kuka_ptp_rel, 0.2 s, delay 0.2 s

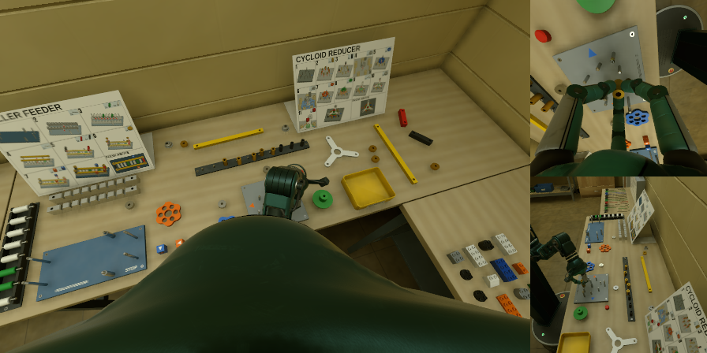R joints 14 -2 130 -13 -89 -163, 380 -99 107, 0 1 -100, -82 58 1, 11, tips 0 -13 151, 11 6 152, -14 8 152. Torso joints 716. Base. Camera 94 -6 792, 48 -4 -88, -8 -100 0

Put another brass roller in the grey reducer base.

PTP_REL {A1 0.37, A2 -0.31, A3 -0.28, A4 0.23, A5 0.67, A6 -0.16}
GRIP(0.0)
SET_thumb({thumb_x 0.0, thumb_y -3.9, thumb_z 2.1})
SET_index({index_x 4.0, index_y 2.5, index_z 3.0})
SET_middle({middle_x -5.0, middle_y 2.5, middle_z 2.9})
